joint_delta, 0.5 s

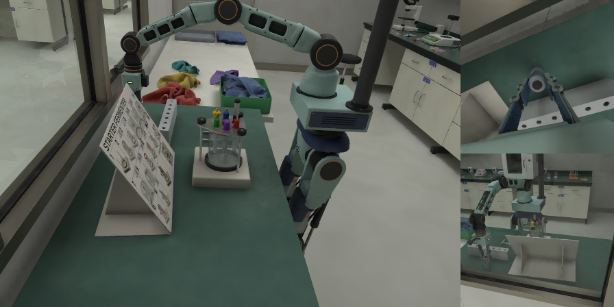R joints 10 69 15 49 -15 64 8, 703 -44 78, 0 0 -100, -9 -100 0, 36. Torso joints 457. Base. Camera 429 1184 642, -7 -86 -50, -100 4 8

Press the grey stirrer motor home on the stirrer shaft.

R500406508589504506492490 B500500500
